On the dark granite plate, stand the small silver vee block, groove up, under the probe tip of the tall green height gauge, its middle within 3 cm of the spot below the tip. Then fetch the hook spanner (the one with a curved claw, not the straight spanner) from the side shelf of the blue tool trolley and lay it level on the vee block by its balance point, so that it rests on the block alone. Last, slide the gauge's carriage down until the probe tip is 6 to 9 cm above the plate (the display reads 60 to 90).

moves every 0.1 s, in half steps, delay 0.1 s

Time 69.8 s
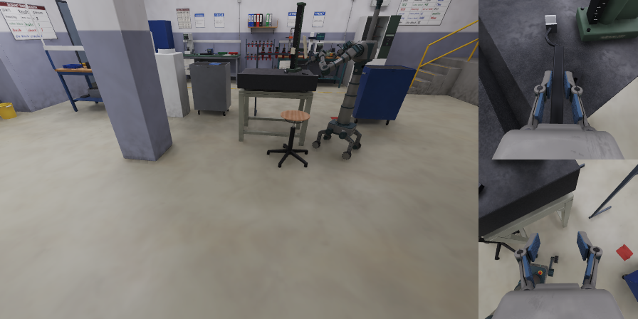C532 R825574999445574538557501582068e932534999 L716586961444562555571500571021e741591858

B519478505
B516481505
B513485504
B511488503
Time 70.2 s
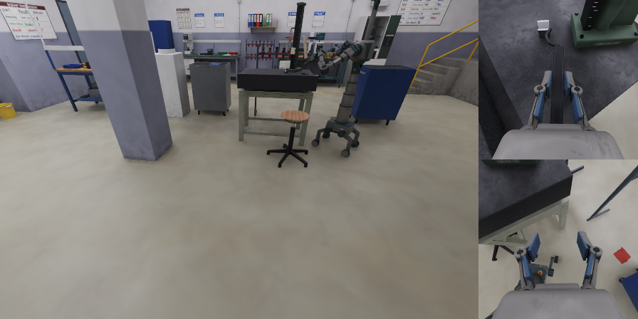C532 R824574999444574537556501583068e931534999 L716586971444562555570500572021e742591870

B508491502
B506493501
hold
hold
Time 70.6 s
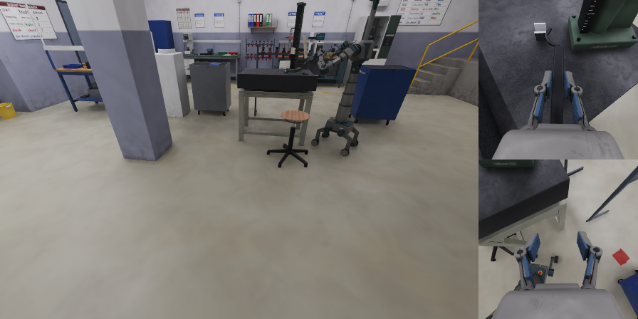C532 R824574999444574536555501583068e930533999 L716586975443562554569500572021e743591875

hold
hold
hold
hold
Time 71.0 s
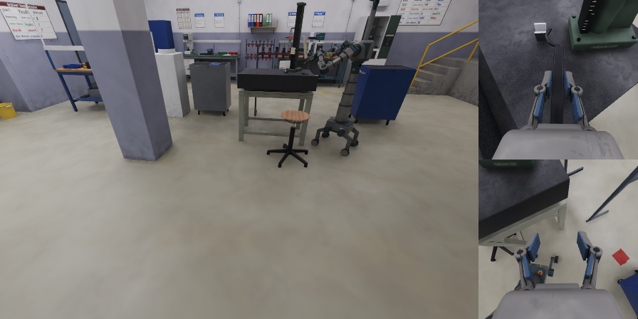C532 R824574999444574537555501583068e930534999 L716586975443562554569500572021e743591875

hold
hold
hold
hold
L486502503
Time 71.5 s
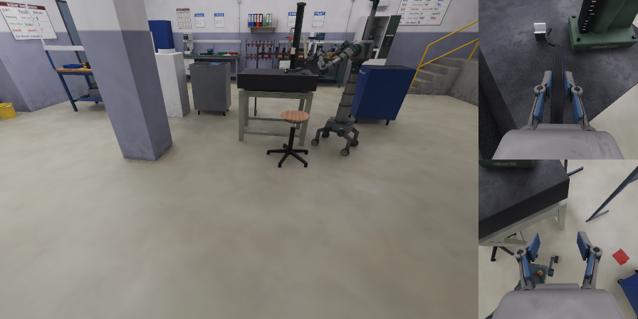C532 R824574999444574537555501583068e930534999 L716586975443562554569500572021e743591875

L468508512500498500500
L447514519500494500500
L428520526500492502500
L418524533502492501500
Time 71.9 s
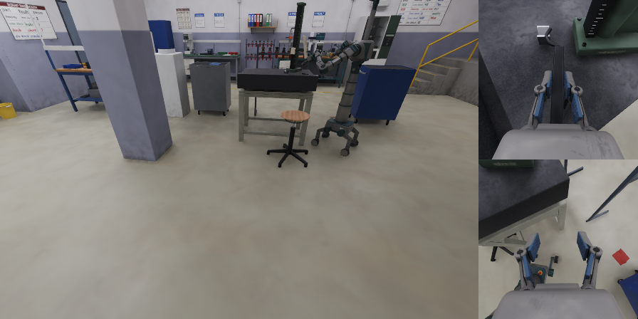C532 R824574999444574537555501583068e930534999 L707589979442562552567500574021e743591878

L412524535502492501500
L410524535500492502500
L412524535500492502500
L422520536502494501500
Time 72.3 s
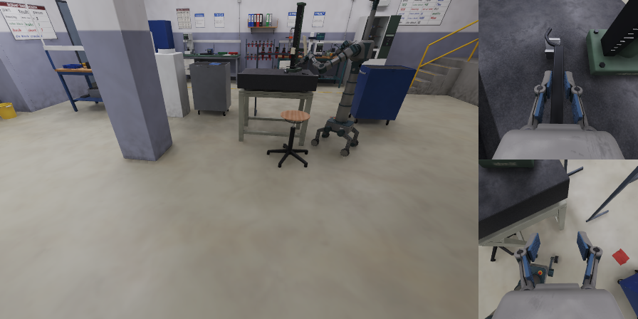C532 R824574999444574537555501583068e930534999 L687596987439562549563500578021e742590886

L433516536502496501500
L440512534
L449510534
L455510534
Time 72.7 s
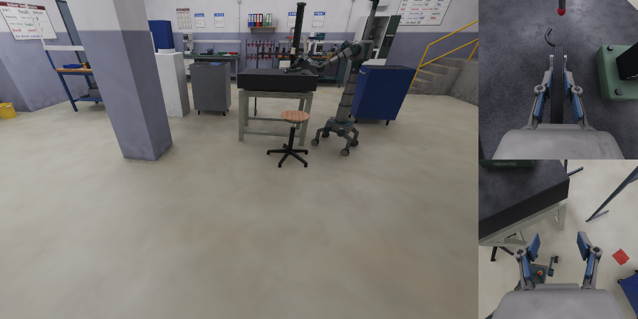C532 R824574999444574537555501583068e930534999 L671600995438562548561500579021e741587898

L462512530e495466547
L477516516e497478528
L493518504e501494514
L501512498
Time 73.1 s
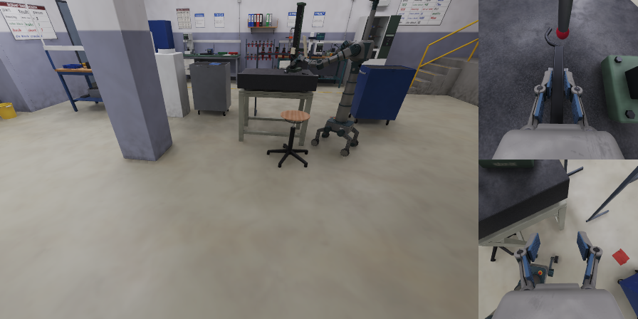C532 R824574999444574536555501583068e931534999 L664605999437562548561500580021e741582907

hold
hold
hold
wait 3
L503492497
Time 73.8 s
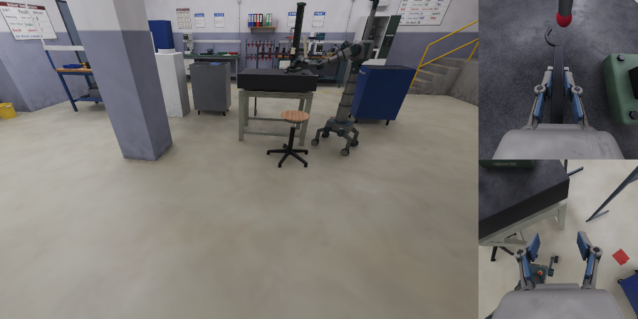C532 R824574999444574537555501583068e931534999 L664606999437562548561500580021e741582907

hold
L501494496
L501496496
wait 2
L501498498
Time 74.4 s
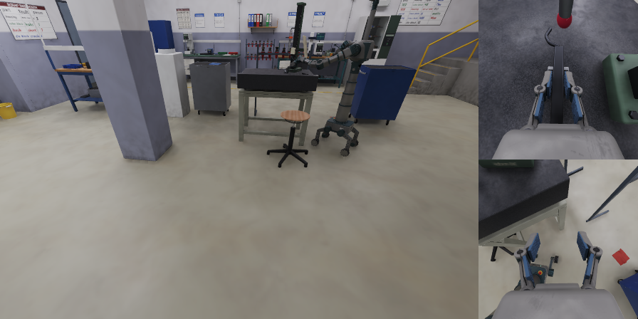C532 R824574999444574537555501583068e931534999 L664606999437562548561500580021e741582907

L501500498
L503502497
L503506497
L501496498
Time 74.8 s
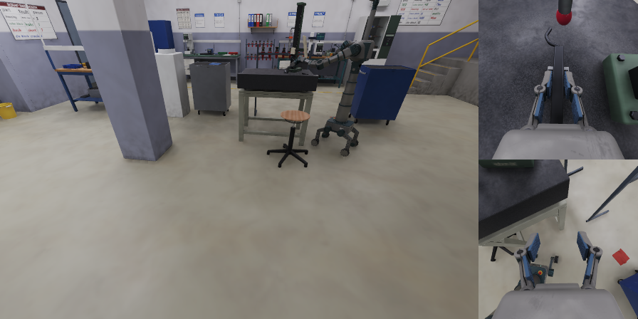C532 R824574999444574537555501583068e931534999 L664606999437561548561500580021e741582907

hold
hold
hold
hold
hold
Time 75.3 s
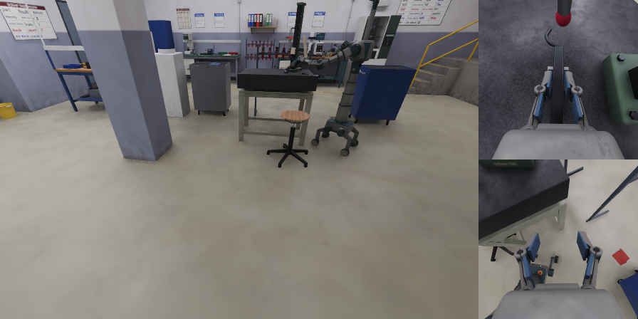C532 R824574999444574536555501583068e931534999 L664606999437561548561500580021e741582907

L503496495500500500529
hold
hold
L501498498
hold
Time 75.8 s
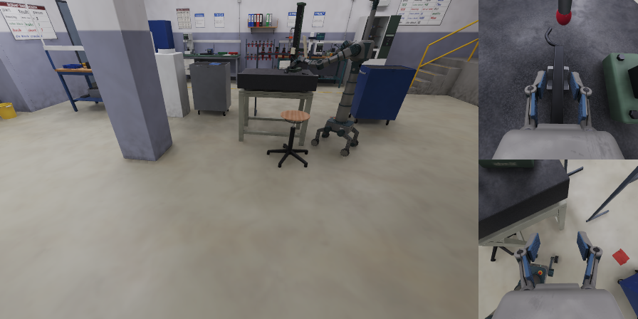C532 R824574999444574537555501583068e931534999 L664606999437561548561500580051e741582907

hold
hold
hold
L510484491
L520472483
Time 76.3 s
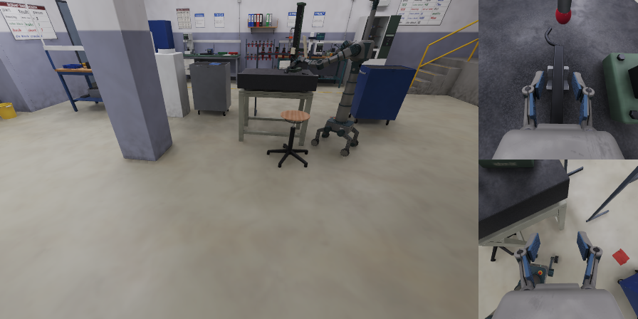C532 R824574999444574537555501583068e931534999 L664606999437561548561500580051e741582907

L529460474
L535450468
L544438462
L552426460
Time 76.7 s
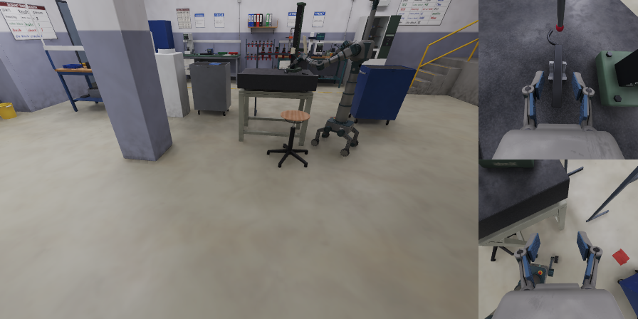C532 R824574999444574536555501583068e931534999 L671597996437561548561500580051e740583900

L556420469
L560418485
L560416501
L559414514
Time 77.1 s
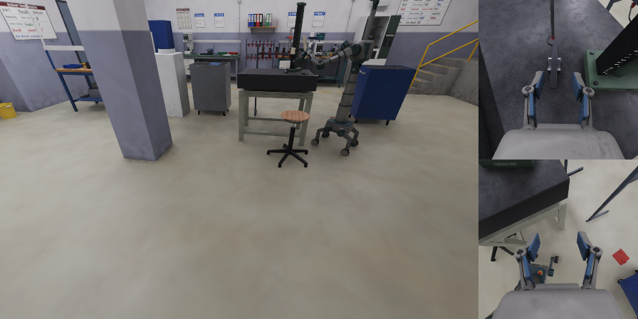C532 R824574999444574537555501583068e931534999 L684580991437561548561500579051e737580893

L560416524
L557418529498500499503
L555418538495506495503e494442559
L549422546492514492496e493428555
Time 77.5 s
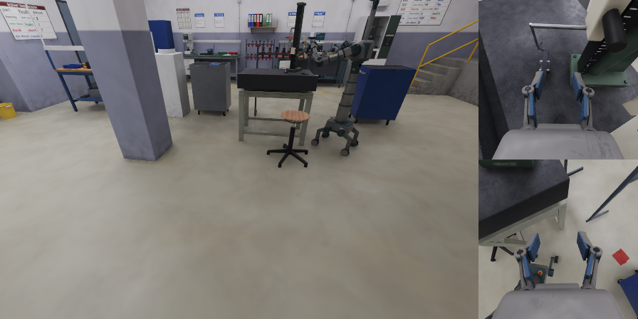C532 R824574999444574537555501583068e930534999 L696562997438562548561500579053e736574902

L532436546491518490500e499434554
L517454541491520488500
L510470531491518490500
L505478519494514493500
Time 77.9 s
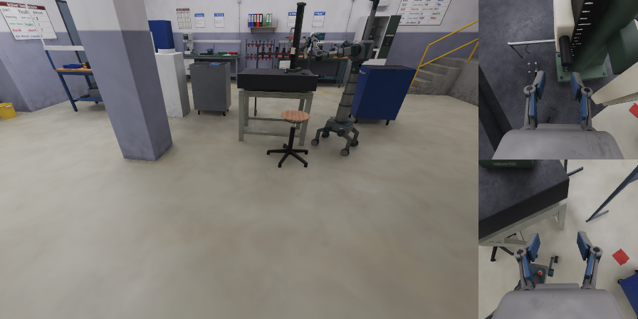C532 R824574999444574537555501583068e930534999 L703550999450570551571501570047e735560913

L502488508
hold
hold
hold
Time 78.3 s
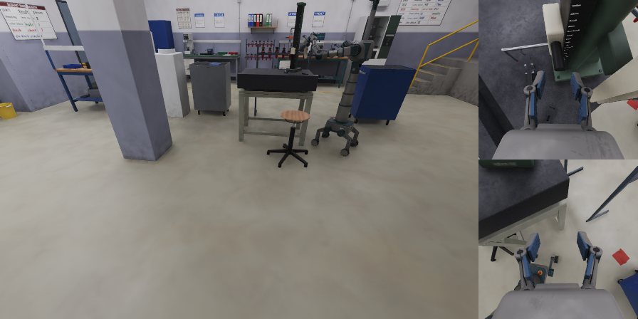C532 R824574999444574537555501583068e930534999 L703548999454572551574500567047e736556917

hold
hold
L499498494
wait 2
L501498496
hold
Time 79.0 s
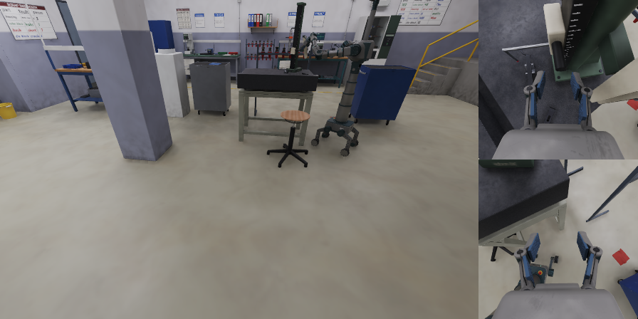C532 R824574999444574537555501583068e930534999 L703548999454572552574500567047e736556916

L496498501500498500500
L490502509500496500500
L484504518500492500500
L476506529500490500500
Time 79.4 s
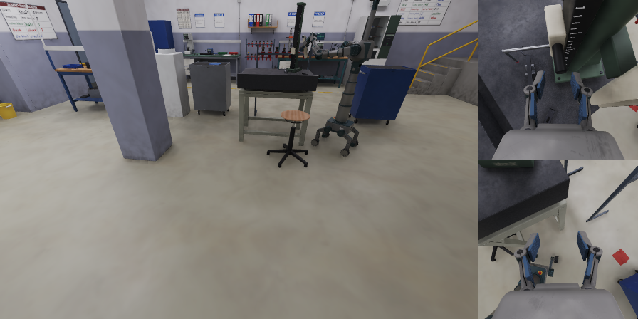C532 R824574999444574537555501583068e930534999 L702549999453572551573500568047e737556917

L476506529502490500500
L481506521502492500500
L486502512500494502500
hold
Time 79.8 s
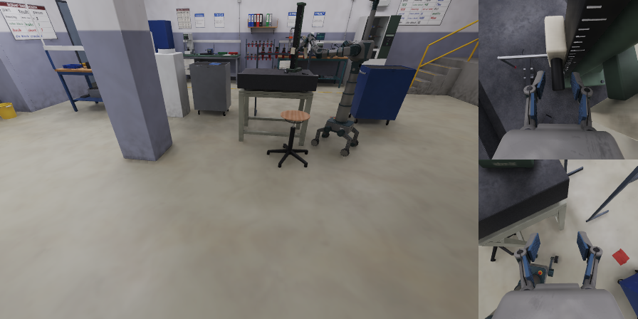C532 R824574999444574537555501583068e931534999 L696551999450573547568500573047e739553924

hold
hold
L501498496502500500468
hold
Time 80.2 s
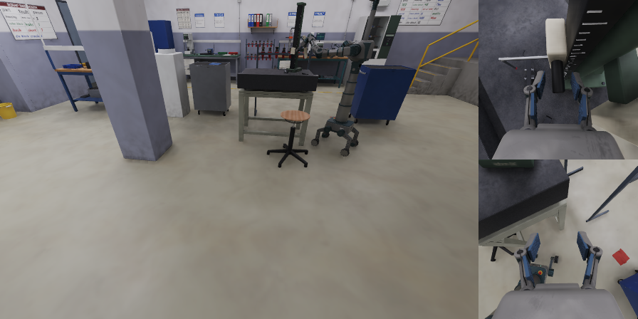C532 R824574999444574537555501583068e930534999 L696551999449572547567500574046e739553924

hold
hold
hold
hold
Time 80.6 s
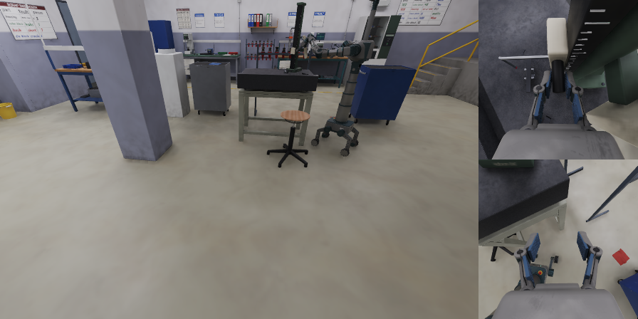C532 R824574999444574537555501583068e930534999 L696551999448572546566500575023e740553924

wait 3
L501496498
L502494500
hold
hold
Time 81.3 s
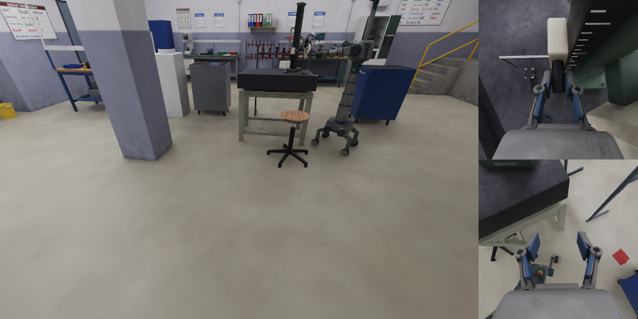C532 R824574999444574537555501583068e930534999 L696551999448572545565500576023e740553925

L502506500
L502520500
L502536500
L502544500
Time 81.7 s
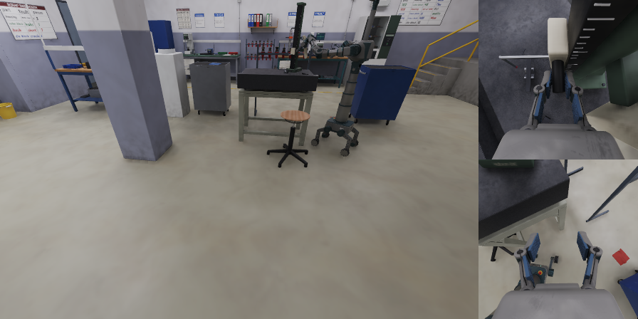C532 R824574999444574537555501583068e931534999 L696553999448572546565500576023e740554924

L502546500
L504546499
L504546499
L504544499
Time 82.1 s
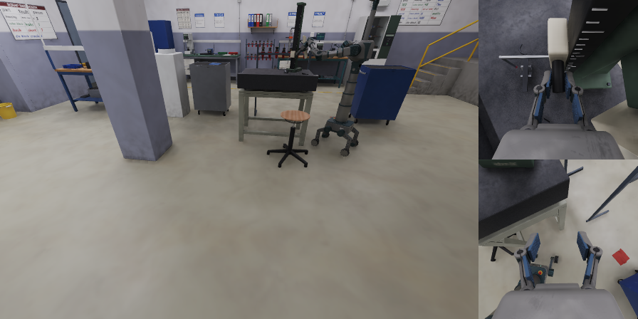C532 R824574999444574537555501583068e931534999 L696563999447572546565499576023e740560922

L504536499
L504528499
L504516499
hold
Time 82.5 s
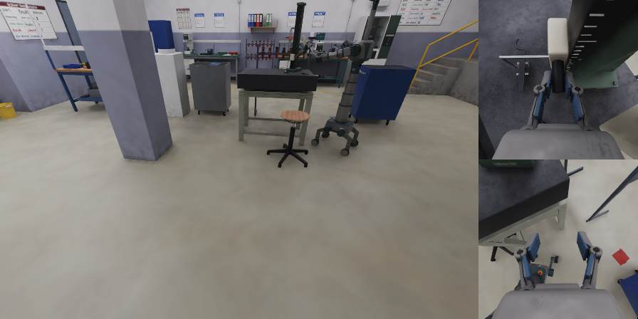C532 R824574999444574537555501583068e931534999 L696571999447572545565500576023e740565920

hold
hold
L504496499500508500527
hold
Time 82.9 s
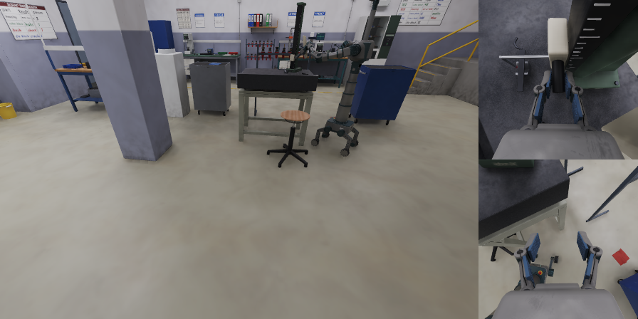C532 R824574999444574537555501583068e931534999 L696572999447572545565500576023e740565920

hold
hold
hold
hold
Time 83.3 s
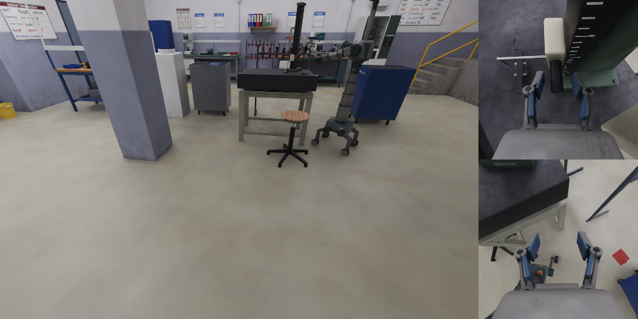C532 R824574999444574536555501583068e931534999 L696572999449572547567500574050e740565920

L504496491
L514494482
L525488469500500500505
L536484454e494518475
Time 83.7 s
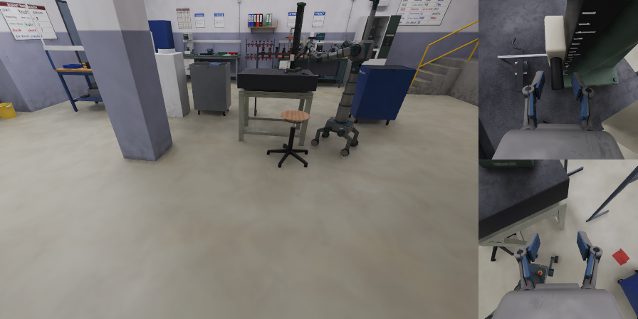C532 R824574999444574536555501583068e931534999 L697572999449572547568500574050e739566918

L540482438500500500510
L541478426
L538476422500498498506
L534480430
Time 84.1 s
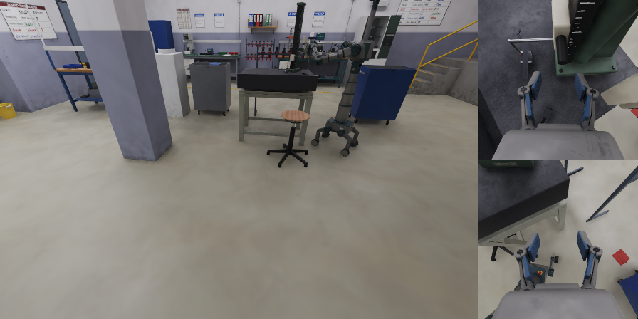C532 R824574999444574536555501583068e930534999 L706568999448571548568500574060e737570909

L525482442498500499503
L518486458
L510492475e493490481
hold
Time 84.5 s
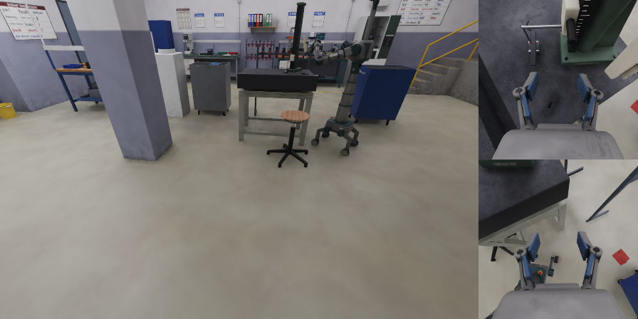C532 R824574999444574536555501583068e931534999 L712565992449572547568500574070e734571900

L501498496
hold
hold
hold
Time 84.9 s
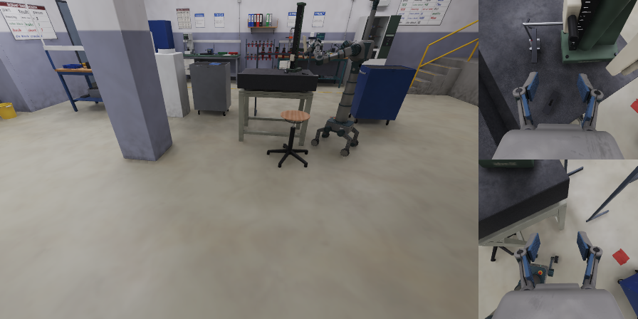C532 R824574999444574536555501583068e930533999 L713565991449572547567500574070e734570898

hold
hold
L501496498
hold
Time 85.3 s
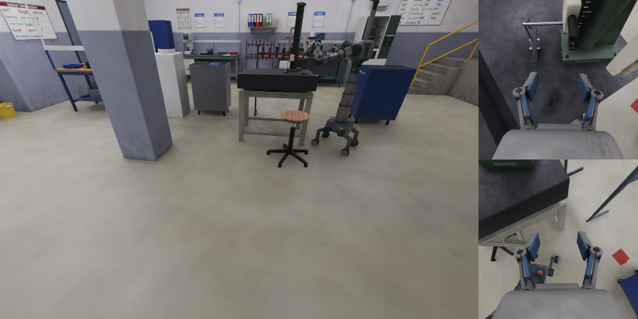C532 R824574999444574537555501583068e930533999 L713565991449572547567500574070e734570899

hold
hold
hold
hold
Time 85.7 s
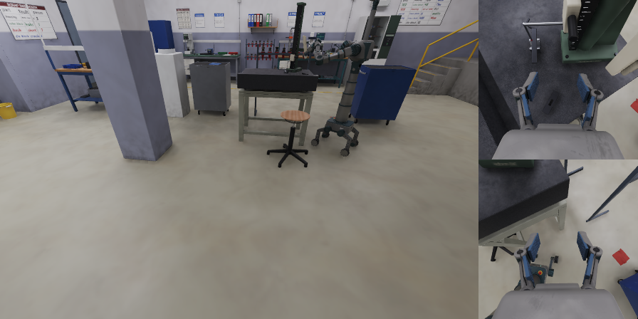C532 R824574999444574537555501583068e930533999 L713565991449572547567500574070e734569899

done
